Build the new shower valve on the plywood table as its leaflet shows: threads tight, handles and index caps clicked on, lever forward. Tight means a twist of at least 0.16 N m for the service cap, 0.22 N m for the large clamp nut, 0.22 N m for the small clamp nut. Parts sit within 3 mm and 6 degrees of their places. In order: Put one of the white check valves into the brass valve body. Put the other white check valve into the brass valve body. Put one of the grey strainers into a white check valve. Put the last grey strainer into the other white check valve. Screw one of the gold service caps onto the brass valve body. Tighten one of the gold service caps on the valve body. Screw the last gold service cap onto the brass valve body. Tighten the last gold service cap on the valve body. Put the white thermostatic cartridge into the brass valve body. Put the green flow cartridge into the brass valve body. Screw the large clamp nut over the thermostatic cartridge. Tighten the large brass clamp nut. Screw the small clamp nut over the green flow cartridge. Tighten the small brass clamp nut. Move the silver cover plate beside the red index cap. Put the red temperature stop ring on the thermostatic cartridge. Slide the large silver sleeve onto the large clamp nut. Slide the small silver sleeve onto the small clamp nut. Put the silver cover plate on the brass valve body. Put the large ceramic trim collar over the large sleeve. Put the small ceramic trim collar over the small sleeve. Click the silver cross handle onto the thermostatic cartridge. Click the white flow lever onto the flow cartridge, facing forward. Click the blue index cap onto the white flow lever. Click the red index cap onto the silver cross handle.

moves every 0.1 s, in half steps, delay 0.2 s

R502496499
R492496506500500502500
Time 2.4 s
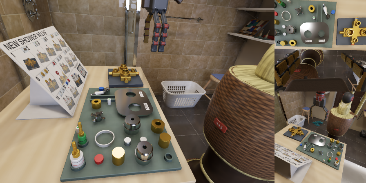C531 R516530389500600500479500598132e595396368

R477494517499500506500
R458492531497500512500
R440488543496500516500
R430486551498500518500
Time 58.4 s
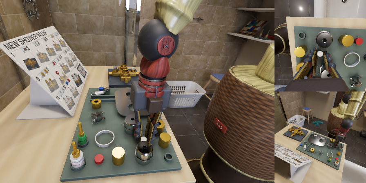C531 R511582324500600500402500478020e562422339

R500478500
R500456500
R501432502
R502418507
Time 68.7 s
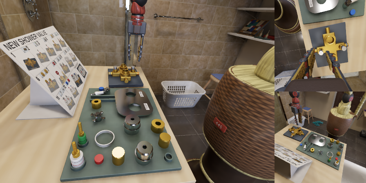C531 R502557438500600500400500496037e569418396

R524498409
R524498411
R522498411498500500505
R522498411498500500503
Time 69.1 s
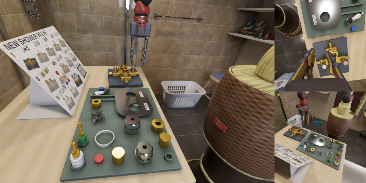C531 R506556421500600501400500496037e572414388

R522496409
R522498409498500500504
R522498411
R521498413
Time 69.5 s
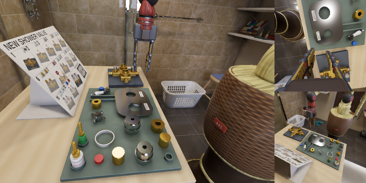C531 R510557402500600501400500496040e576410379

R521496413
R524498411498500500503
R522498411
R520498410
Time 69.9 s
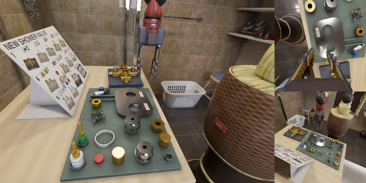C531 R515557380500600501400500496043e580406368

R520498410
R521498413
R521498413
R522498411498500500505
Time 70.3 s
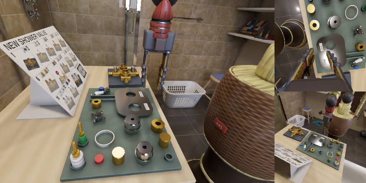C531 R519557363500600501400500496043e582405361

R522498411
R519500412
R521504414
R520512416498500500505
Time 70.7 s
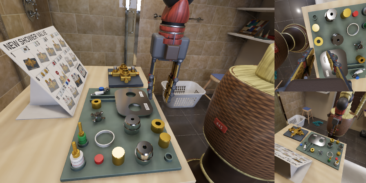C531 R524557342500600501400500497043e585404351

R519526422498500500505
R514538433498500500505
R507544461498500500505
R503540488
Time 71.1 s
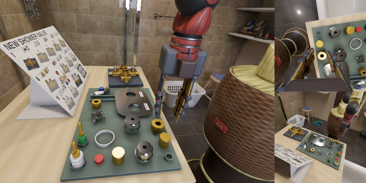C531 R527562326500600501400500497043e584406345

R501524502496500501497
hold
hold
hold
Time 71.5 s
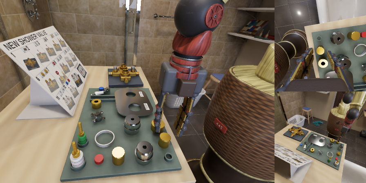C531 R528569323500600500400500497048e579410341

hold
hold
hold
hold
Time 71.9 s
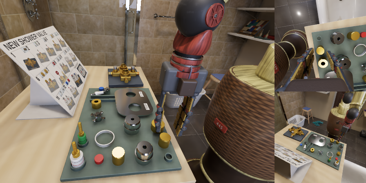C531 R528569323500600500400500497045e579410341

hold
hold
R501498504
R501498506
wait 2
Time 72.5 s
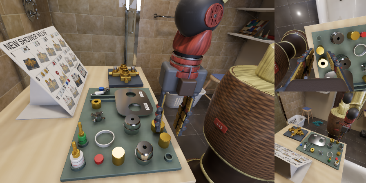C531 R528569323500600500400500497045e579410341

hold
R501504502
R501512502500500500503
R501522502
R500528502500498500500
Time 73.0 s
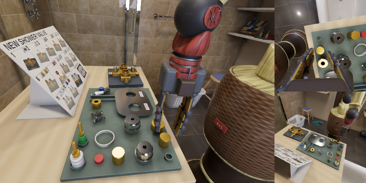C531 R528570324500600500400500497045e579410341

R501530502
R501528502500500500503
R503524503500500500496e473518491
R501516502
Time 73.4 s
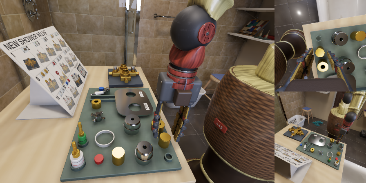C531 R527577324501600500400501496048e574414340

hold
R501500502500500502506
hold
hold
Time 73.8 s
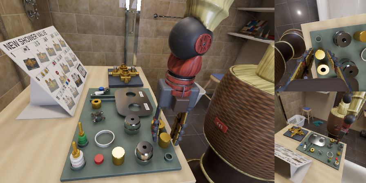C531 R527580324500600500400500496044e571417338

hold
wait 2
R502496500500500500484
hold
hold
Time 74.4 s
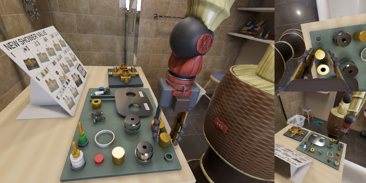C531 R527580324500600500400500496044e571417338

R501498502
hold
hold
hold
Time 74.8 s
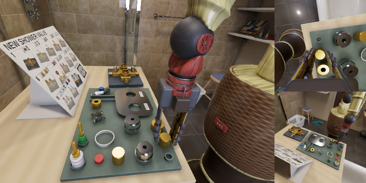C531 R528580323500600500400500496034e571417338

hold
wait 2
R501478502
R501458502
R501434502
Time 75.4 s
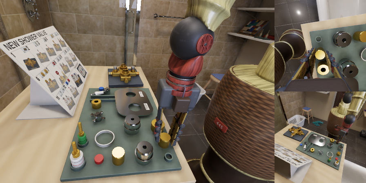C531 R528580323500600500400500496032e571417338

R503420505
R497420514
R493436529500498498500
R488460551500494498500
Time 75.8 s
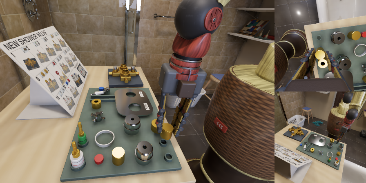C531 R528566324499600500400499496032e582407343

R483478570500490500500
R482490582500488500500
R483494586500488500500
R483496586502488500500
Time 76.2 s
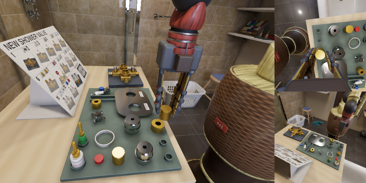C531 R524558336500600500400500490032e584404350

R483496586502488500500
R483494586502488500500
R483496586502486500500
R483496586502486500500
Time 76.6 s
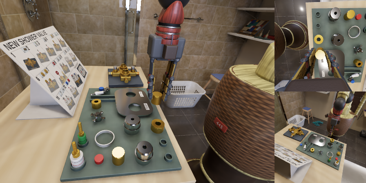C531 R520558354501600499402500481032e582405358

R483496586502488500500
R483496586502488500500
R483496586502488500500
R481494586501488502500
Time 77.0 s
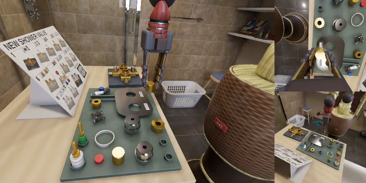C531 R516558372501600499404500472032e579406366

R481496586502488500500
R484496585502488500500
R484496585502488500500
R484496585502488500500
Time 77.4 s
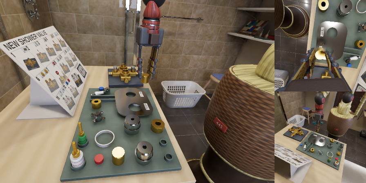C531 R512557391501600499407500463032e576408375

R484496585502488500500
R484494583502488500500
R485494581502488500500
R484494583501488502500
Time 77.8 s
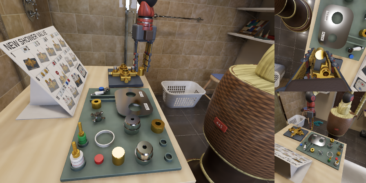C531 R508557409501600498411500455032e573412383

R482494584501488502500
R484496583502488500500
R487498581502490500500
R487502581502494500500
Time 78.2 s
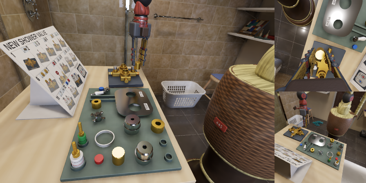C531 R504557428500600498415499447032e570416393

R486508577
R491518553
R496522526
R501514504
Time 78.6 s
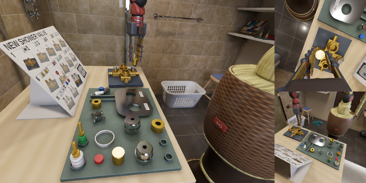C531 R501559445501600498417500444032e566422401

hold
hold
hold
R502496500
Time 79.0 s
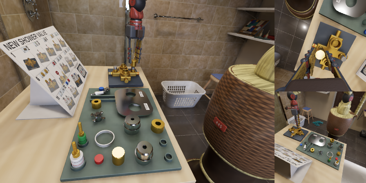C531 R500562447500600499417500444032e566424402

hold
hold
hold
hold
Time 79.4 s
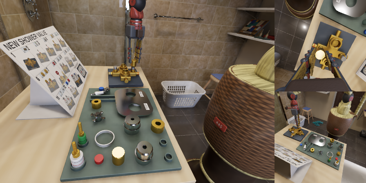C531 R500562447500600499417500444032e566424402

hold
R503494495
hold
hold
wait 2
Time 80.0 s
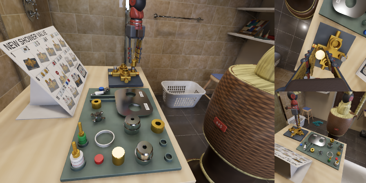C531 R500562446500600499417500444032e566423402

R500500500
R498502500502500500500
R500506500
R500510498
R502512499
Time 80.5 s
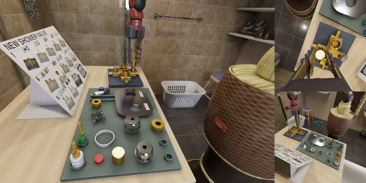C531 R500563447500600500417500444032e565424402

R502510499
R502508499
R502506499
hold
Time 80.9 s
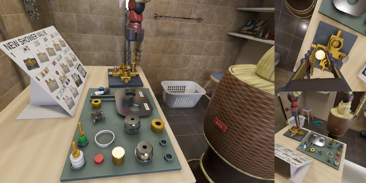C531 R500566447500600500417500444032e564426403

hold
hold
hold
hold
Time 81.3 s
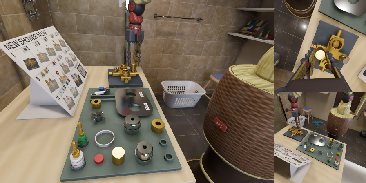C531 R500567447500600500417500444032e564426403

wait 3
R504496499
R504498499
hold
R502500499
R502500499
R502500499
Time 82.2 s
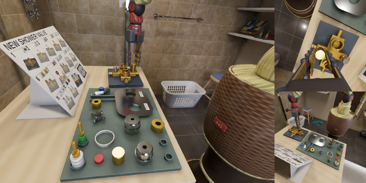C531 R500567447500600500417500444032e564427403

R502500499
R502500499
R502500499
hold
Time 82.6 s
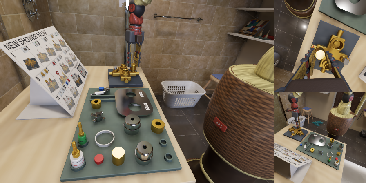C531 R500568447500600500417500444032e563427403

R502500499
R502500499
R500500498
R502496499
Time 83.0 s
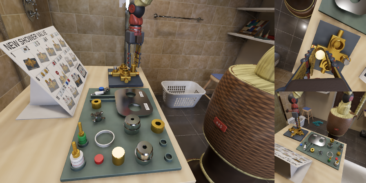C531 R500569447500600500417500444033e563428404

hold
hold
hold
hold
